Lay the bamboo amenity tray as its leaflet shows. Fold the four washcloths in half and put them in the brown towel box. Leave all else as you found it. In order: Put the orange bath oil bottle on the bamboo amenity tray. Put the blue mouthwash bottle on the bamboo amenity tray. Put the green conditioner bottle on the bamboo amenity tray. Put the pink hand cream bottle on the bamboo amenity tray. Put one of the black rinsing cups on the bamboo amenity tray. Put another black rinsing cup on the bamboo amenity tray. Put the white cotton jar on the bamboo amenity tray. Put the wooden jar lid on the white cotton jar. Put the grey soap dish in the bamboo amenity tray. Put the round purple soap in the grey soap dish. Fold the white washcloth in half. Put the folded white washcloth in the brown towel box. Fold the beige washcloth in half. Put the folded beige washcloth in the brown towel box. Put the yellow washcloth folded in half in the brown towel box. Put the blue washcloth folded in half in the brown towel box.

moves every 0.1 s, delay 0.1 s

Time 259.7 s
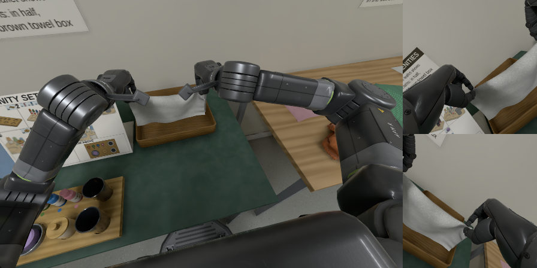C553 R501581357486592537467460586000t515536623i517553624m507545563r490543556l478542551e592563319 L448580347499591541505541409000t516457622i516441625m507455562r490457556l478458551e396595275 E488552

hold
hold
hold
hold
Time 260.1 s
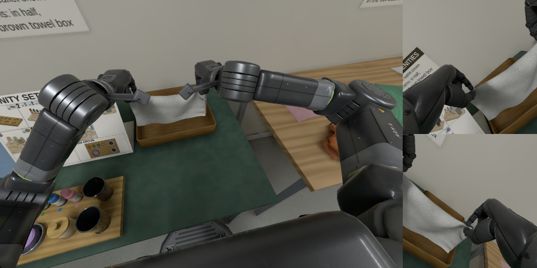C553 R501581357486592537467460586000t515536623i517553624m507545563r490543556l478542551e593563319 L449580347499591541505541409000t516457622i516441625m507455562r490457556l478458551e396595275 E488552

hold
hold
hold
hold
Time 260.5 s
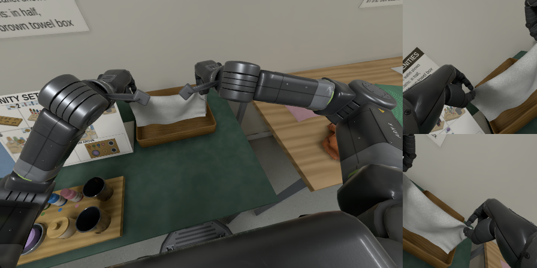C553 R501581357486592537467460586000t515536623i517553624m507545563r490543556l478542551e593563319 L449580347499591541505541409000t516457622i516441625m507455562r490457556l478458551e396595275 E488552

hold
hold
hold
hold
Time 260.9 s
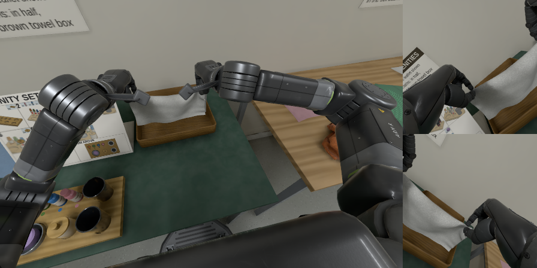C553 R501581357486592537467460586000t515536623i517553624m507545563r490543556l478542551e593563319 L449580347499591541505541409000t516457622i516441625m507455562r490457556l478458551e396595275 E488552

hold
hold
hold
hold
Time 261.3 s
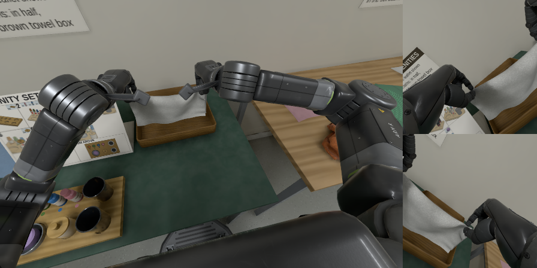C553 R501581357486592537467460586000t515536623i517553624m507545563r490543556l478542551e593563319 L449580347499591541505541409000t516457622i516441625m507455562r490457556l478458551e396595275 E488552

hold
Le497497500
Le487485499
Le478472498
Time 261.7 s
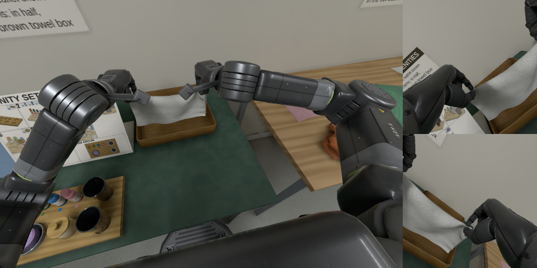C553 R501581357486592537467460586000t515536623i517553624m507545563r490543556l478542551e593563319 L449580347499591541505541409000t516457622i516441625m507455562r490457556l478458551e396594275 E488552

Le474465498
Le476463498
Le479463497
Le483463497
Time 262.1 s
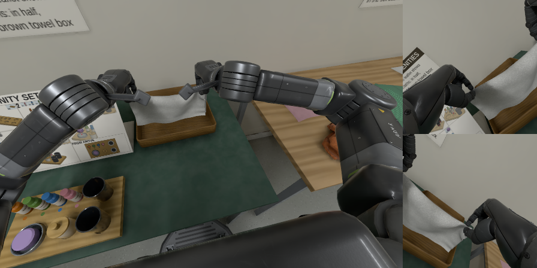C553 R501581357486592537467460586000t515536623i517553624m507545563r490543556l478542551e593563319 L449580347499591541505541409000t516457622i516441625m507455562r490457556l478458551e387582275 E488552

Le485463497
Le487465497
hold
Le496490498
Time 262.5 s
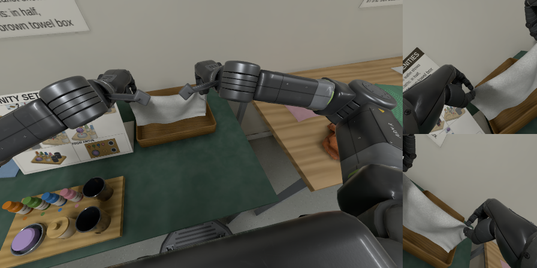C553 R501581357486592537467460586000t515536623i517553624m507545563r490543556l478542551e593563319 L449580347499591541505541409000t516457622i516441625m507455562r490457556l478458551e381567273 E488552

hold
hold
hold
hold
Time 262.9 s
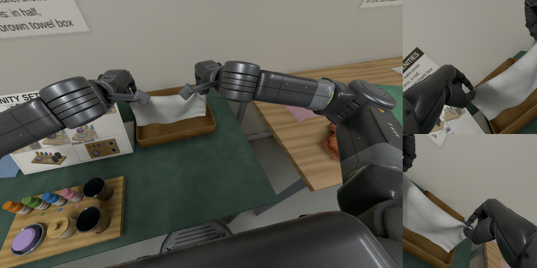C553 R501581357486592537467460586000t515536623i517553624m507545563r490543556l478542551e593563319 L449580347499591541505541409000t516457622i516441625m507455562r490457556l478458551e380565273 E488552

R499499503501500500500 L500499503501499500500
R499499508 L499500507
R498500513502499501500 L498501512502498500500
R498500517503498501500 L497502516503497501500
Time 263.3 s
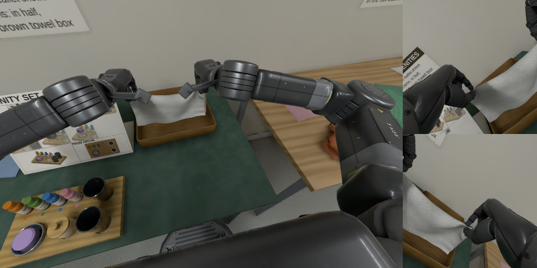C553 R501581359486591538467460585000t515536623i517553624m507545563r490543556l478542551e593564319 L448580349498591542506542409000t516457622i516441625m507455562r490457556l478458551e380565274 E488552

R497501522503498502500 L496504520504496501500
R497503525503498502500 L495505523504496501500
R496504526504499502500 L495506525504496500500
R495504525504499501500 L496505525504496500500
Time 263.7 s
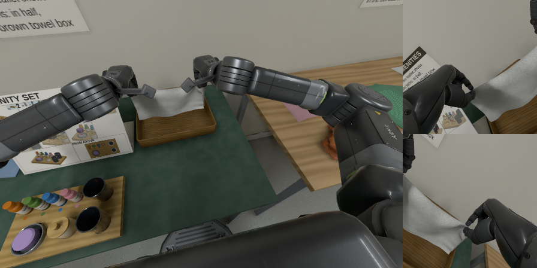C553 R499582370483589542466455582000t515536623i516554624m507545563r490543556l478542551e592566319 L446582360495588546511547412000t516457622i516441625m507455562r490457556l478458551e384568277 E488552

R495505526504498501500e496503502 L495506525504496500500e508503508
R496506526504498502500e497502501 L495506524504497501500
R496506525504499502500 L495506524504497501500
R496506524503499502500 L496506525503498500500
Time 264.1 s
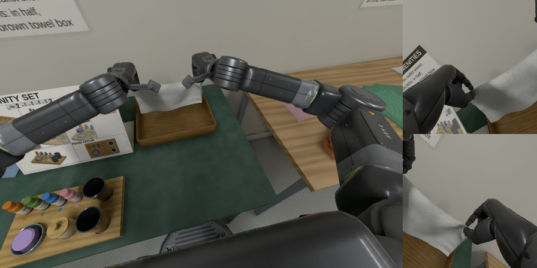C553 R497585380481587545465451580000t515537623i516554624m507545563r490543556l478542551e591567319 L444585369492586550514550415000t516457622i516441625m507455562r490457556l478458551e386569279 E488552

R495506525503499501500 L495507525503498500500
R495506526503499501500 L494507525503498500500
R494506525503500501500 L493508524503499501500
R493507525503500501500 L493508524503500501500
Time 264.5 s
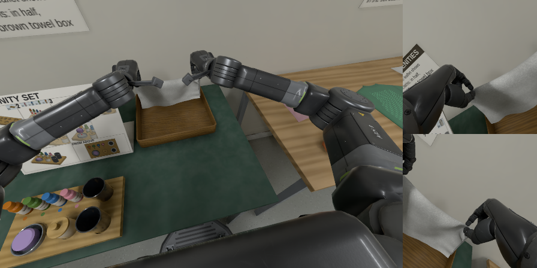C553 R495588391479585548464448577000t515537623i516554624m507545563r490543556l478542551e588569320 L442588380491585553516553417000t516457622i516441625m507455562r490457556l478458551e390571282 E488552

R492507525503500501500 L492507524503500501500
R493507525503500501500 L493507524503500500500e508501507
R493506525503500502500 L493507524503500500500
R494507526i503486494e484502505 L493508524503500500500
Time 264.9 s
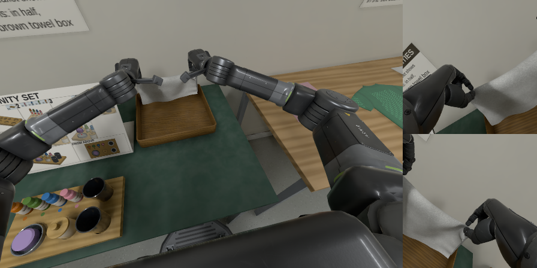C553 R492591403477583551465444575000t515537623i516554624m507545563r490543556l478542551e580572323 L438592391490582556516557419000t516457622i516441625m507455562r490457556l478458551e394573285 E488552

R494508525502500501500e482501505 L493508524
R494509525502500501500e480503505 L493508524502500501500
R493511524502500501500i501486494e479505504 L493508523503500501500
R492511523502500501500e478505504 L494510523
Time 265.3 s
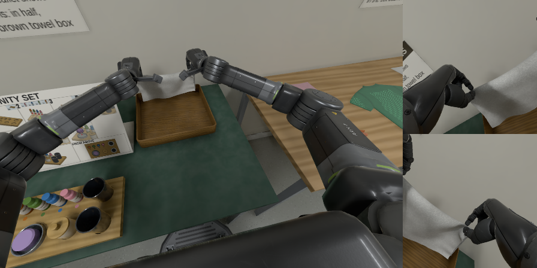C553 R489595413476582552466442574000t516537623i518554625m507545563r490543556l478542551e575573324 L436595401489581558515559420000t516457622i516441625m507455562r490457556l478458551e397574288 E488552

R492510521502500501500e477504504 L494512522
R494511520e477504503 L494513520501500500500
R496514517e479505501 L495515515
R497516513501500500500e480507501 L496515512
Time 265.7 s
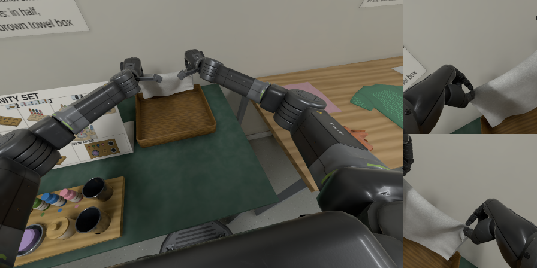C553 R486600422476581554466441573000t515537623i516554624m507545563r490543556l478542551e566574325 L433601410489580559515560421000t516457622i516441625m507455562r490457556l478458551e403575291 E488552

R497516510e482507500 L496515508501500500500
R497515507e484506499 L497512505
R497513505e486506499 L499511503
R498511503e488505499 L500509503
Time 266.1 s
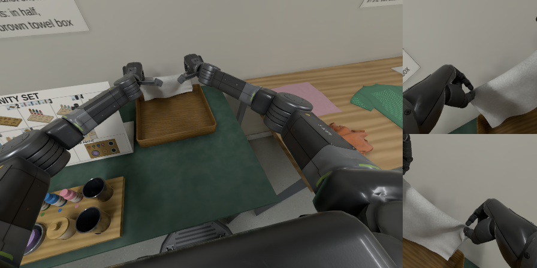C553 R485607426476580554466441573000t515537623i516554624m507545563r490543556l478542551e560577325 L432607413489580559515560422000t516457622i516441625m507455562r490457556l478458551e407578292 E488552

Re493503499
R500500499501501500500
hold
R500499498 L500499498
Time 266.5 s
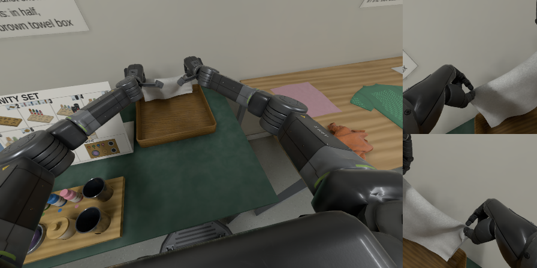C553 R484610427476580555466440573000t515537623i516554624m507545563r490543556l478542551e557578325 L432609414489580559515560422000t516457622i516441625m507455562r490457556l478458551e409579293 E488552

hold
hold
hold
hold
hold
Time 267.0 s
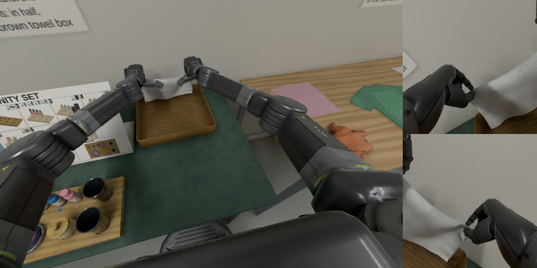C553 R484610427476580555466440573000t515537623i516554624m507545563r490543556l478542551e557579325 L432610414489580559515560422000t516457622i516441625m507455562r490457556l478458551e409579293 E488552

hold
hold
hold
hold
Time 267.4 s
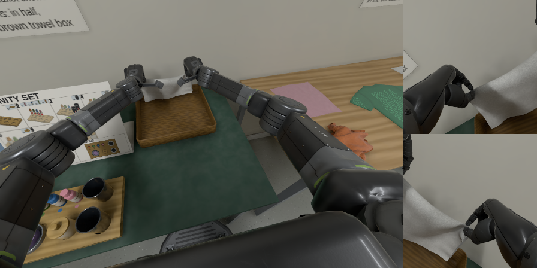C553 R484610427476580555466440573000t515537623i516554624m507545563r490543556l478542551e557579325 L432609414489580559515560422000t516457622i516441625m507455562r490457556l478458551e409579293 E488552

R502503498 L500502497
R503507497499500500500 L501507495
R504511495 L501511493499500500500
R505512492499500500500 L502512491
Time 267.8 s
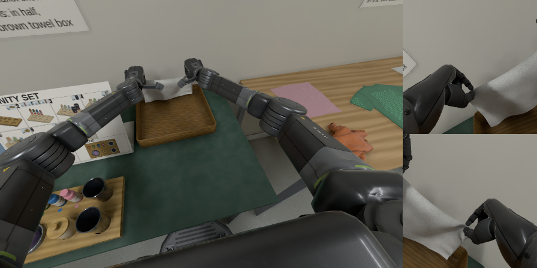C553 R485612427476581554466441573000t515537623i516554624m507545563r490543556l478542551e557579324 L432612413489580559515560422000t516457622i516441625m507455562r490457556l478458551e409580292 E488552

R505514489498500499500 L503513489498500499500
R505512486498500499500 L504513487498500499500
R504510484497500499500 L504512484497500499500
R504510483497500499500 L504511482497500500500
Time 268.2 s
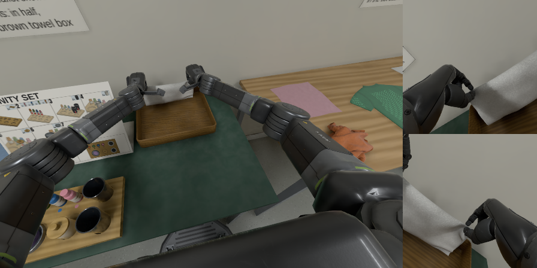C553 R487618422477582552466443575000t515537623i516554624m507545563r490543556l478542551e561583323 L433617409490581557516558420000t516457622i516441625m507455562r490457556l478458551e407583290 E488552

R504509483497500498500 L505509482496500500500
R505509484497500498500e512499499 L505510482496500499500e494502495
R506510484496500498500e512499499 L505511483496500499500e494502495
R505511483496499499500e510502497 L505513484496500499500e496504495
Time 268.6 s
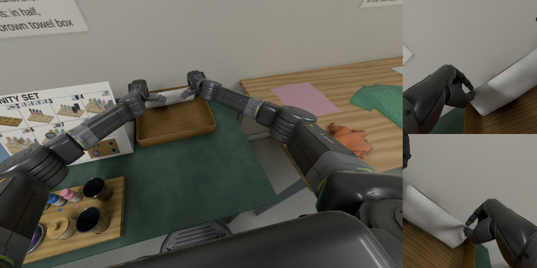C553 R489622416479585549465447577000t515537623i516554624m507545563r490543556l478542551e566585322 L435622402491584553516554417000t516457622i516441625m507455562r490457556l478458551e404585287 E488552

R504514482496499499500e509506496 L505514485496500499500e498505495
R503514483497500499500e507506496 L505513486497500499500e498505495
R504514484497500498500 L504514485497500500500
R504513485497500498500 L504513485497500500500
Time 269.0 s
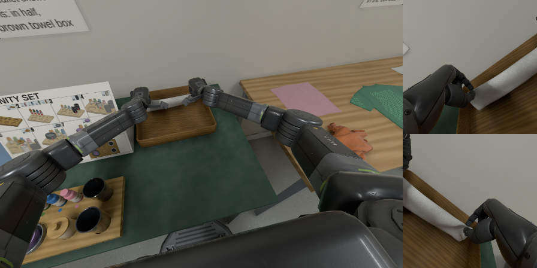C553 R490628409480587544464452580000t515537623i516554624m507545563r490543556l478542551e570586320 L437628396492587549517549415000t516457622i516441625m507455562r490457556l478458551e402587285 E488552

R504512487497500498500 L504513484496500499500
R505513487497500499500 L505514483496500499500
R505513486497500499500 L504513484497500499500
R505512485496500498500 L504512484497500499500
